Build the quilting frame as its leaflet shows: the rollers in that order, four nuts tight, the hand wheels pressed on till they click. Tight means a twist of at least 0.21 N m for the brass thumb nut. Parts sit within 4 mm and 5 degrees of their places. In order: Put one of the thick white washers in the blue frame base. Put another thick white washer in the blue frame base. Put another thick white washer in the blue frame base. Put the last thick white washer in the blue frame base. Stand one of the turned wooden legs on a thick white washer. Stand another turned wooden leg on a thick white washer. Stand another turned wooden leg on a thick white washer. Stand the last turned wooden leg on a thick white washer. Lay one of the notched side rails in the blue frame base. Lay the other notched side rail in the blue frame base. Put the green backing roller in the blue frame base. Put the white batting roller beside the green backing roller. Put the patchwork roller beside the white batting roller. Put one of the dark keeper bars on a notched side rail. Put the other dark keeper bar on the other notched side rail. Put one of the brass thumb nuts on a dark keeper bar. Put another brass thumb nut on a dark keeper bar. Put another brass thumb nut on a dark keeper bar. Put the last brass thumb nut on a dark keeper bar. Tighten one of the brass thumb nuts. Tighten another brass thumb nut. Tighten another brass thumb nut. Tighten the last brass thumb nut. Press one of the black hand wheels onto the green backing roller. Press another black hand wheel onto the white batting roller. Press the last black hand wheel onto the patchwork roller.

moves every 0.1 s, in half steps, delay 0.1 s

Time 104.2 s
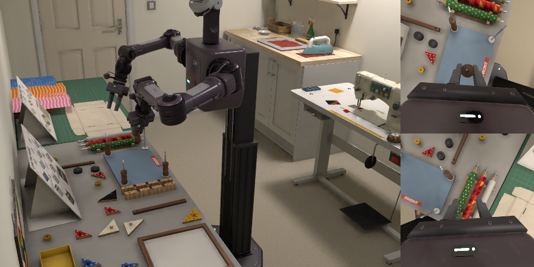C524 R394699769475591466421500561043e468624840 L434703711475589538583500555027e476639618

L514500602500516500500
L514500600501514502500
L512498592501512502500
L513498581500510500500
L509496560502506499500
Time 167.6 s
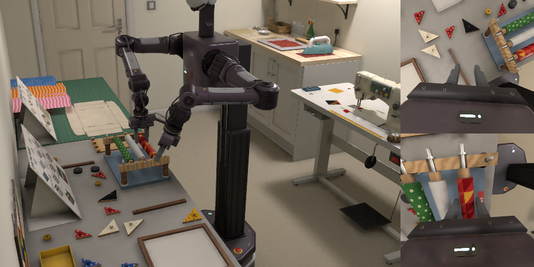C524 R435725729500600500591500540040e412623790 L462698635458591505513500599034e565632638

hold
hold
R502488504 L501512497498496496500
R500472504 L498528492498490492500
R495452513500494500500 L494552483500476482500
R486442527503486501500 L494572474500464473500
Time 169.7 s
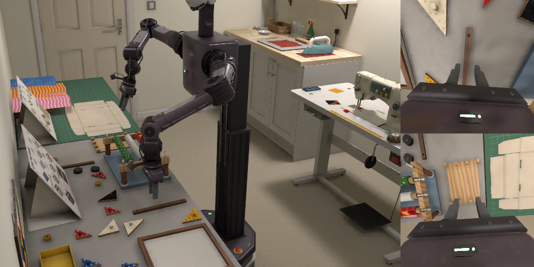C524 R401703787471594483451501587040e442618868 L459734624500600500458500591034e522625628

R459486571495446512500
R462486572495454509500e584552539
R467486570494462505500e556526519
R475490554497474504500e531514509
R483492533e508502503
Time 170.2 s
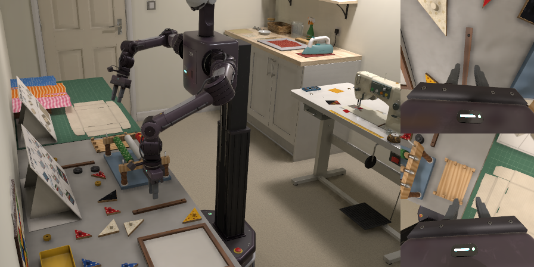C524 R391700805475591466421501561040e463632878 L459734624500600500458500591034e522625628

R490492516e497498499
R500496504500500500500
R503498501
hold
hold
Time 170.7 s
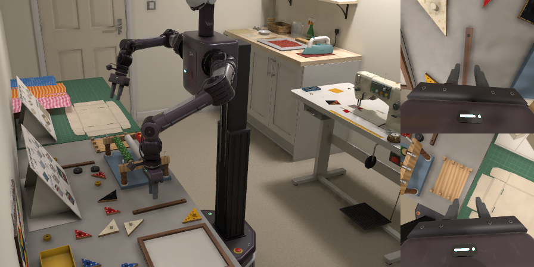C524 R390699807474591466421500561040e464632879 L459734624500600500458500591034e522625628

hold
L502500499
R504500498
hold
R502498499
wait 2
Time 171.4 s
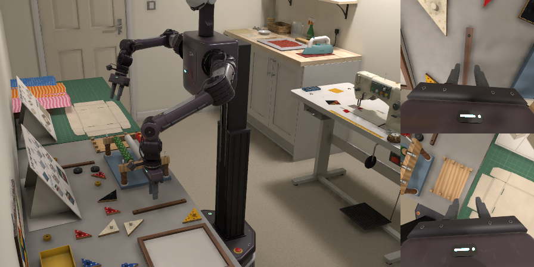C524 R390699807474591466421500561040e464632878 L459734623500600500458500591034e522625628

L502506499500500500503
L502518499
L502534499
L500546500498500501494
L502546499
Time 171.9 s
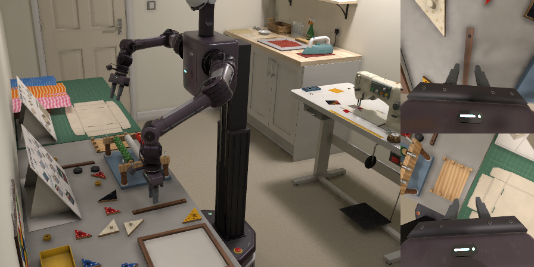C524 R390699807474591466421500561040e464632878 L459742623500600500458500591037e519628629

L502540499
L503528501
L503516501
hold
L503500501
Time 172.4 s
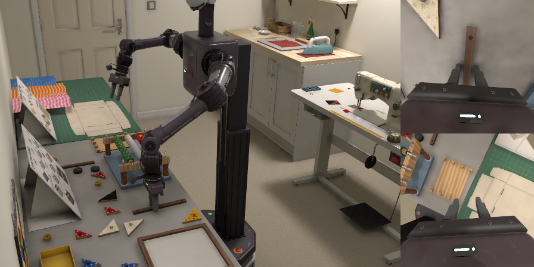C524 R390699807474591466421500561040e464632878 L459749623500600499458501591031e516631629

L501498502500500500469
L501500502
hold
hold
hold
hold
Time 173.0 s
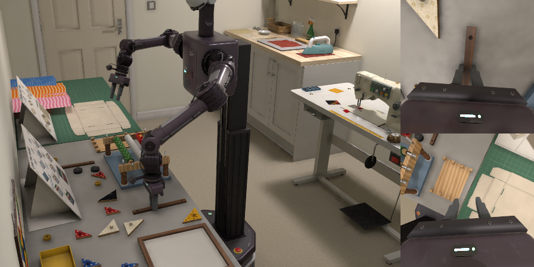C524 R390699807474591466421500561040e464632878 L459749623500600499458501591017e516631629

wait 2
L503484501
L501468502
L495448513
L488432530
L481432556
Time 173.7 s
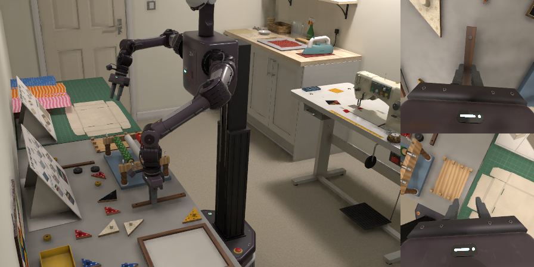C524 R390699807474591466421500561040e464632878 L457738626500600499458501591017e520627628

L472440578
Re495500498 L465442584500502500500e467480505
L462442586e459476507
L464444585
L464444582502502499500
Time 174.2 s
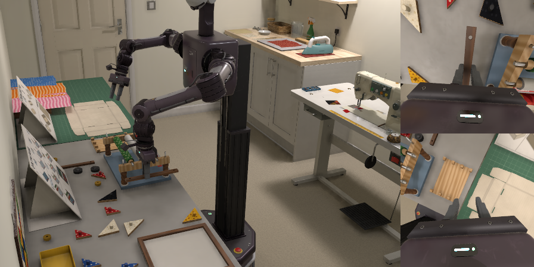C524 R390699807474591466421500561040e464631878 L447722649500600499459501591017e512621630

L470448575
L475454563
L483468546
L489478532e469476515
Re495500498 L495488518e479476512
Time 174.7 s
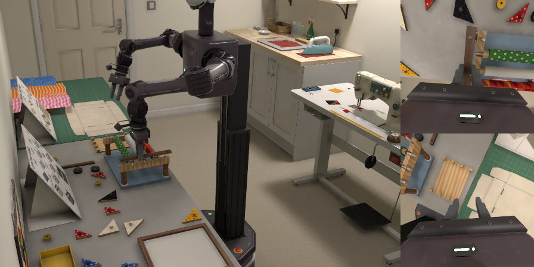C524 R390699807474591466421500561040e464632878 L441711665500600500459500591017e502616633

L498492510e489488505
L502496504e493494504
hold
hold
hold
L500502509
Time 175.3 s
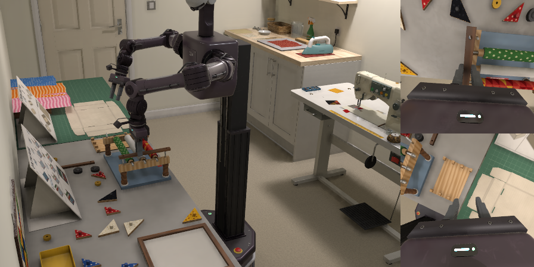C524 R390699807474591466421500561040e464632878 L440710666500600500459500591017e501614634

L498506519
L495510522
L496510520500498500500
L499510512
L502508504
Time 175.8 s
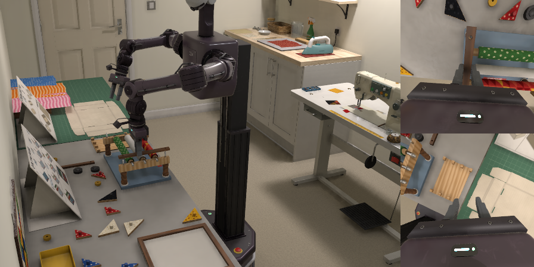C524 R390699807474591466421500561040e464632878 L439712671500600500459500591017e497616635

L504508498
L504508498
L502506499
L502506499
L502506499
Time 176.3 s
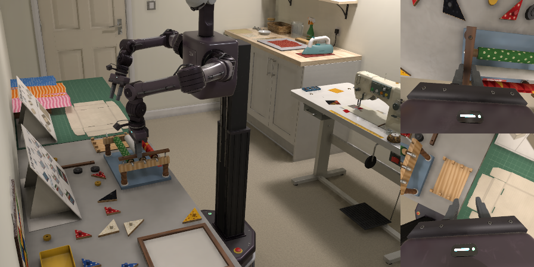C524 R390699807474591466421500561040e464632878 L439715671501600500459500591017e497617635

L504504498
L504502498
hold
hold
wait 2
L503502501
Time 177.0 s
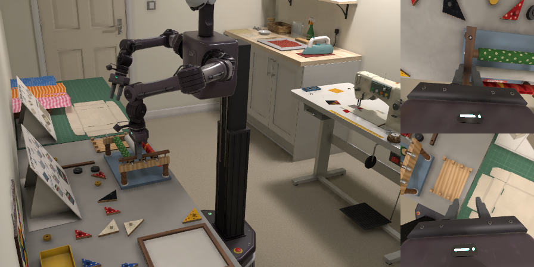C524 R390699807474591466421500561040e464632878 L439716671500600500459500591017e497617635

L503508501
L503510501
L503510501
L501508502
L500506500
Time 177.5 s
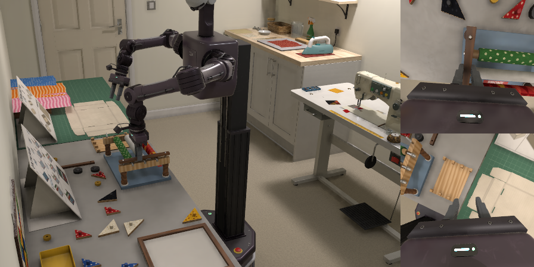C524 R390699807474591466421500561040e464632878 L439719671501600500459501591017e496619636

L500506500
L501508502
L501510502501500502500
L501514502
hold
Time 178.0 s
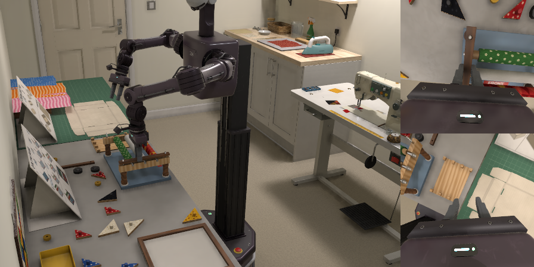C524 R390699807474591466421500561040e464632878 L439719671500600499459501591017e495619636

hold
L502504499
L501496497
hold
hold
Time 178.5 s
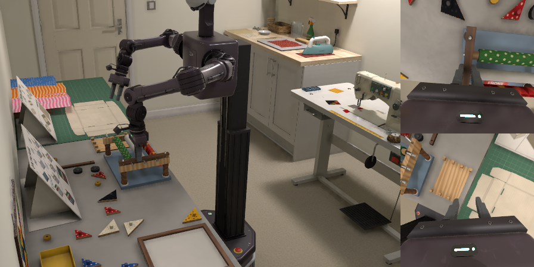C524 R389699807475591466421500561040e464632878 L439719671500600500459500591017e496619635

L503500501
L503502501
L503506501
L502508499
L502512499
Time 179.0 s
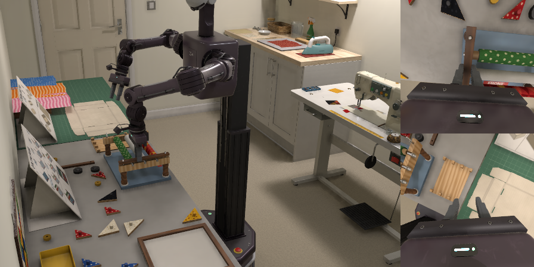C524 R390699807474591466421500561040e464632878 L439719671500600500459500591017e496619636

L504514498
hold
hold
L504508498
L504504500
L505502502
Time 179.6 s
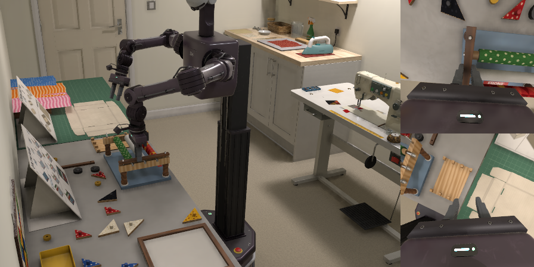C524 R390699807474591466421500561040e463632878 L439719671500600500459500591017e496619635

L507502505
hold
L505504502
L503504496
L501504493
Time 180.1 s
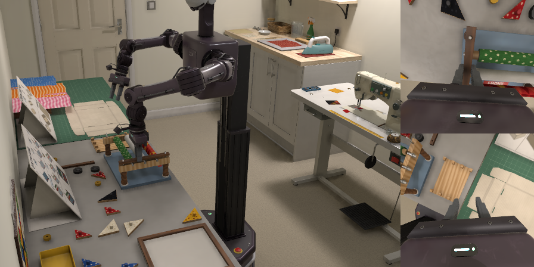C524 R390699807474591466421500561040e464632878 L439719671500600500459500591017e496619635

L497504495
L496502502
L498500505
L500498504
L505498502
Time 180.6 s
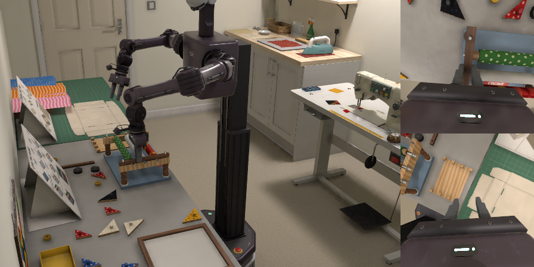C524 R390699807474591466421500561040e464632878 L439720671501600500459501591017e495619636

L510498497e503494501
L508500498
L502500499
L498500501
L494500501
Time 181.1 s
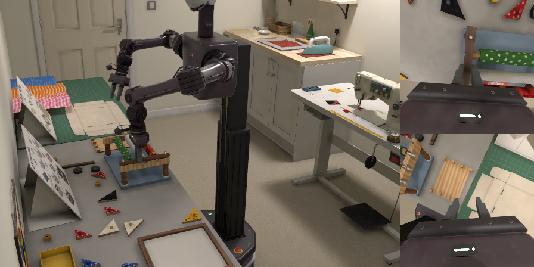C524 R390699807474591466421500561040e464633879 L439720671500600500459500591017e496618636

L496498497
L499498494
L501498493
L502498495
L502498499
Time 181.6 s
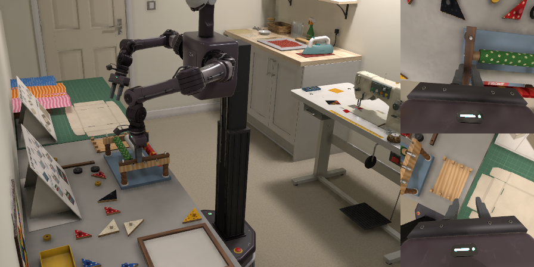C524 R390699807474591466421500561040e464632878 L439720671500600500459500591017e496619636

L500496504
L500498504
L501502502
L501506502
L503508501
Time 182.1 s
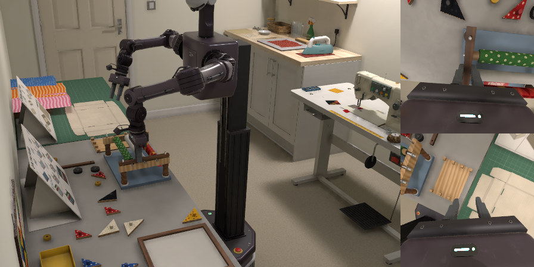C524 R390699807474591466421500561040e464633878 L439720671500600500459500591017e495619636

hold
hold
hold
L503500501500500500515
L503500501500500500512
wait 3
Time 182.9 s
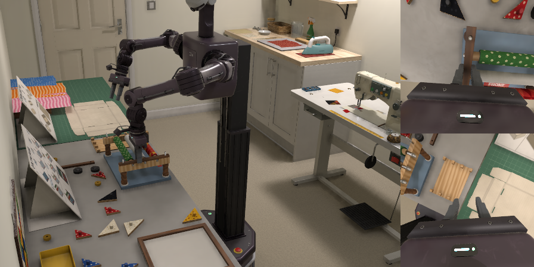C524 R390699807474591466421500561040e464633878 L439721671500600499459500591018e495619636

hold
hold
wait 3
L503500496
hold
hold
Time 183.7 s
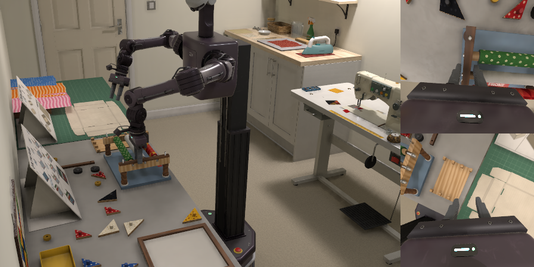C524 R390699807474591466421500561040e464633879 L439721671500600500459500591029e495619636

hold
R499500503502510499500 L504486498
R495502507502524499500 L505472497
R489504514503542496500 L511458486497504504500
R485506519504558494500 L520450472497510508500
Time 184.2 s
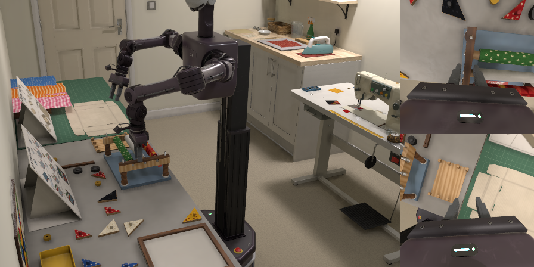C524 R388700809470592473433501575040e463632878 L440716670499600499460501592029e498617635

R486508518505570493500 L533456450496520515500
R488508517505576493491 L544470431493530521500
R490506516505578491500 L546476426493534526500
R492506515502578490500e434462465 L545476429494538529500
R492506515500578491500e437460462 L546474431497538530500
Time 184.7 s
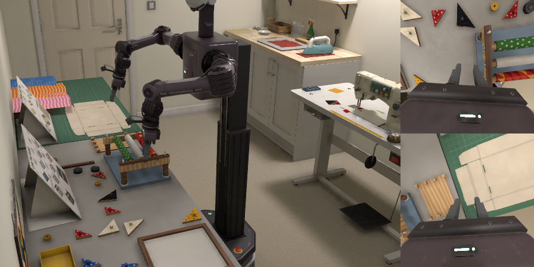C524 R384703814468595499499501600031e449624873 L450706652477597497487500599029e533619628

R493506517500578491500 L547472432498536528500
R495506516498578492500 L545472438498530523500
R495506513496578493500 L542476444500524518500
R494506514495578494500 L531482458501514511500
R495508513494578492500e467482469 L519488475
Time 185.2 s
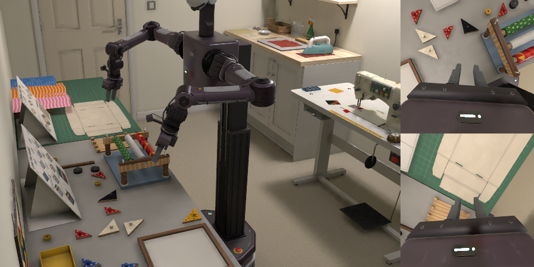C524 R382705818482597516568500573031e436618863 L461700636458591505512500599029e564630637

R495506512492578493500 L508494489
R495506512493578495500
R496506511492576497500
R497506508491576500500
R495506509491578500500
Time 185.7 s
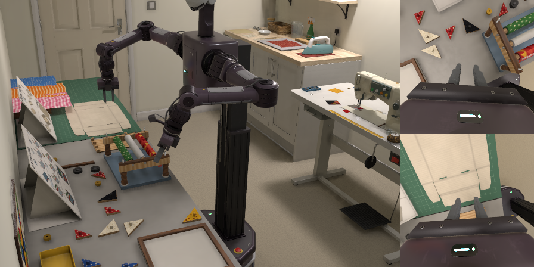C524 R380707820499599515600500507031e431617859 L462699635458591505512500599029e565630638

R494504510491578500500
R491506509490578503500e500500500
R491508509491578504500
R489506510492576506500
R487508511494576505500
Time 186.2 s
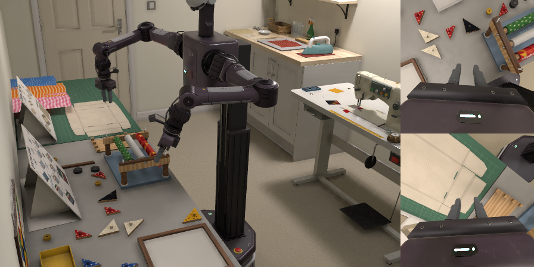C524 R377709823504600504578500437031e432619860 L462699635458591505512500599029e565630638

R486508512494574505500
R484508512495564507500
R486508516498540505500
R485506514499518503500
R491504509
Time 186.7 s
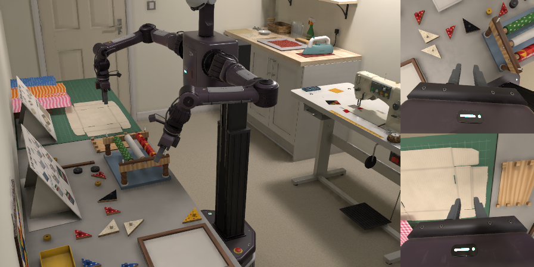C524 R372711826500600500539500408031e433621861 L462699635458591505512500599029e565630638

hold
R503498501500500500500
R503498501
hold
hold
L501498502
hold
L501498502
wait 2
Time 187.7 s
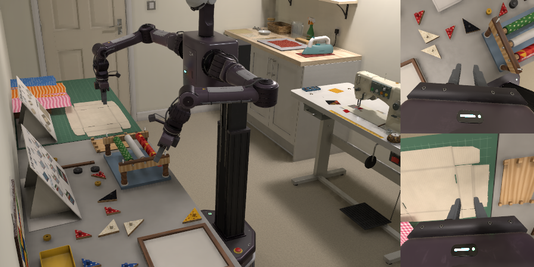C524 R372712827500600500539500408031e433621861 L462699635458591505512500599029e565630637

hold
B502504500
B506511500
B511519500
B515526500
B519533500
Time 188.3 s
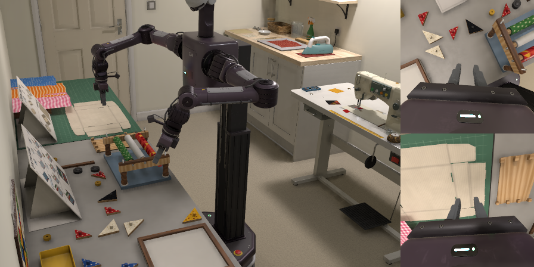C524 R371712818500600499539499408031e432621852 L461699627458591505512501599029e564630629

B523539500
B526544500
B528549501
B530552501
B532555500
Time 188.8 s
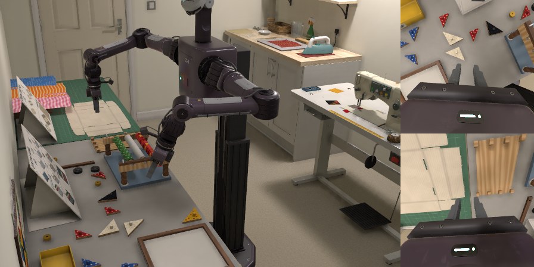C524 R367712789500600500539499408031e428621823 L457699597458591505512501599029e560630600

B534558500
B534559500
B534558500
B533557501
B532555501
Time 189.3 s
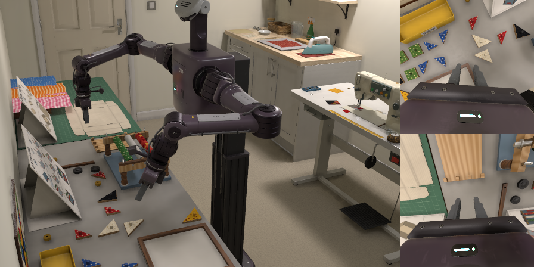C524 R362712751500600500539500408031e423621786 L453699559458591505512500599029e556630562

B530553500
B528549500
B525543500
L502498504 B522538500
B519532500
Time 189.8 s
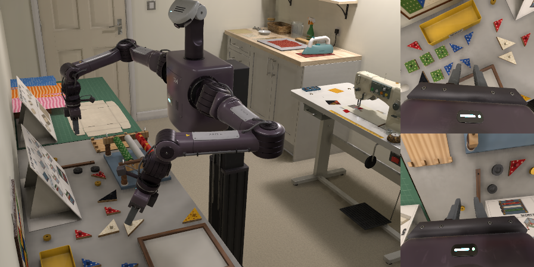C524 R359711720500600500539500408031e420621756 L449699529458591505512500599029e552630532

B515525500
B510518501
B506510500
hold
hold
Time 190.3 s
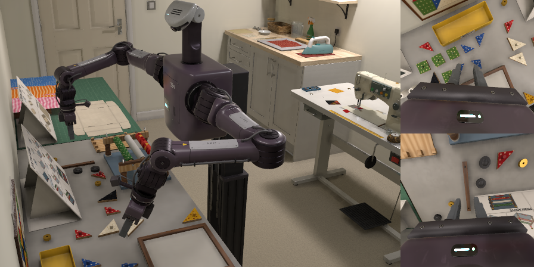C524 R357711710500600500539500408031e418621746 L448699519458591505512500599029e551630523

hold
hold
hold
hold
hold
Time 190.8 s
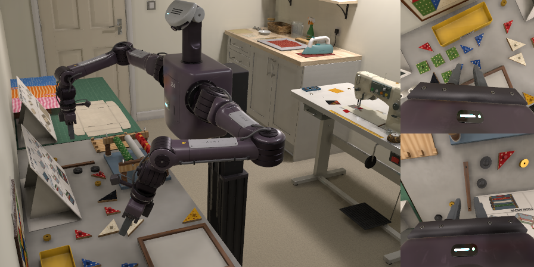C524 R357712711500600500539500408031e418621746 L448699520458591505512500599029e551630523

hold
hold
hold
R503510501
R503526501
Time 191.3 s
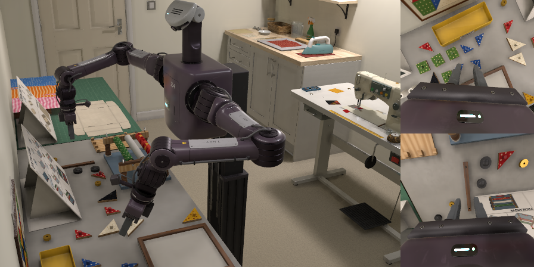C524 R357713711500600500539500408031e418621746 L448699520458591505512500599029e551630523

R505548502
R506564504
R507572505500502500500
R507570505
R508552503
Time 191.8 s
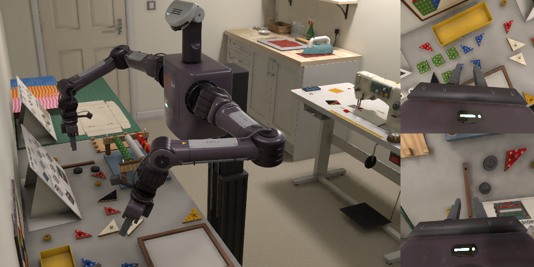C524 R358730712501600500538500408031e416626743 L448699520458591505512500599029e551630523

R505530502
R504512500
hold
hold
hold
R502508499
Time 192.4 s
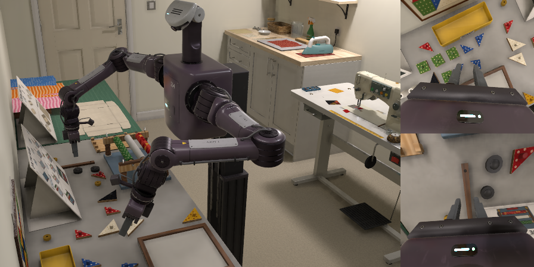C524 R359734712501600500538500408031e415627743 L448699520458591505512500599029e551630523

R502520499
R502534499501498502500
R501544497e483508479
R502546499e485510478
R499538498
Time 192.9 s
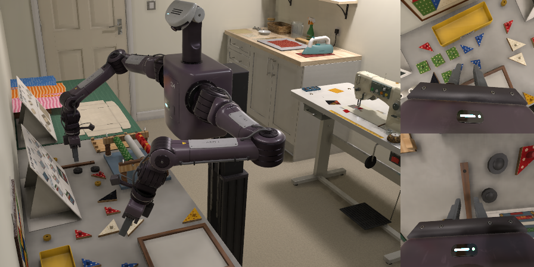C524 R359743711500600500539500408031e412630739 L448699520458591505512500599029e551630523

R502528499
R502514499
R503506501
R501500502
hold
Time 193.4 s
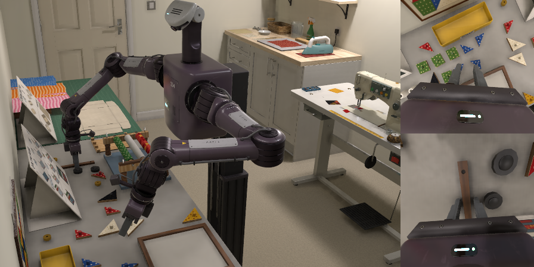C524 R359749711500600500539500408031e411632737 L448699520458591505512500599029e551630523

R501498502498500501469
hold
hold
hold
hold
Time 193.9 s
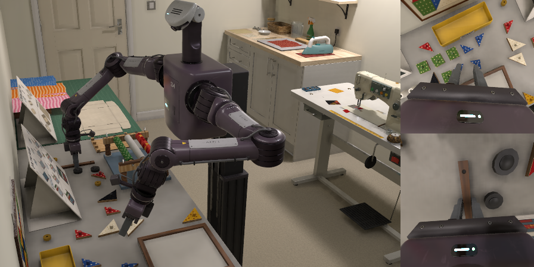C524 R359749711500600499539500408017e411632737 L448699520458591505512500599029e551630523

R502500499
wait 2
R503484501
R502466499
R502442499
R503420501
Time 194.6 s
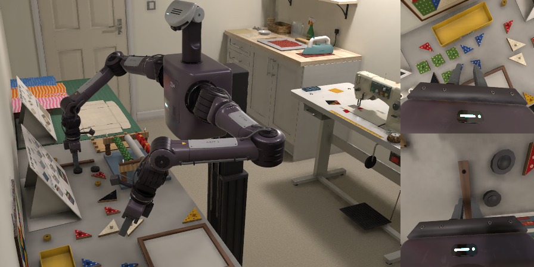C524 R359744711500600500539500408017e413629740 L448699520458591505512500599029e551630523

R504404500
R510400502502498499500
R530412512502494499500
R550432525499486498500
R553456525499460498500
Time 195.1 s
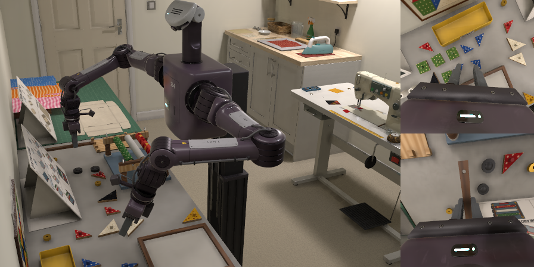C524 R363719713499600500542500409017e424624751 L448699520458591505512500599029e551630523

R546476522502434499500
R537486517502424499500
R531492514500424500500
R531494514500422500500
R532492515500422500500
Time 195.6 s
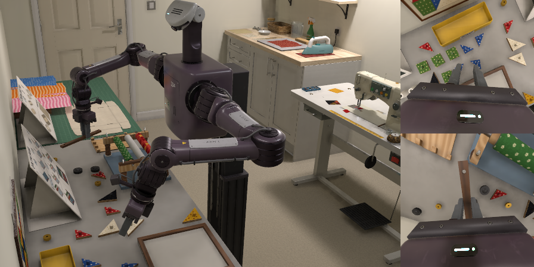C524 R374714718500600500588500453017e434625757 L448699520458591505512500599029e550630522

R531492514500422500500
R529496510500422500500
R528496511500422500500
R527494514500422500500
R529494513500422500500e525512510 Le495498498
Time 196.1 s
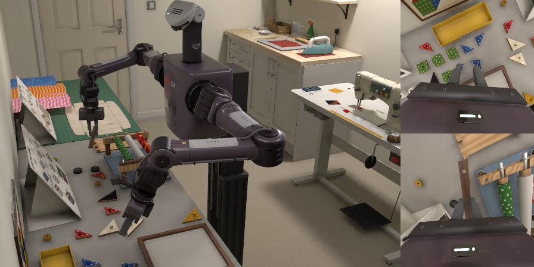C524 R381712722500600500596500527017e442626761 L448699520458591505512500599029e550630522

R529494513500422500500e526514507
R528494511500422500500e524506508
R528496511500422500500e522496509
R529498510500422500500e522488509
R530498512500422500500e523480506 Le496504497
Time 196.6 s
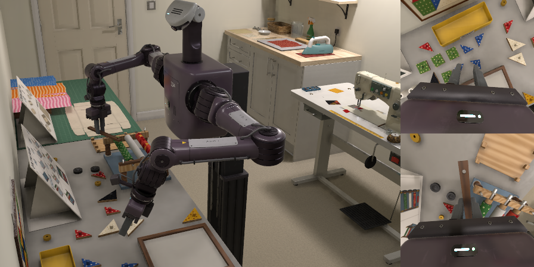C524 R389711725500600500551500586017e449627764 L448699520458591505512500599029e550629522

R531496514500422500500e526472507 Le499506498
R536496514500422500500e529466506
R538496515500424500500e532464507
R544496516500428500500e536464505
R553498521498448501500
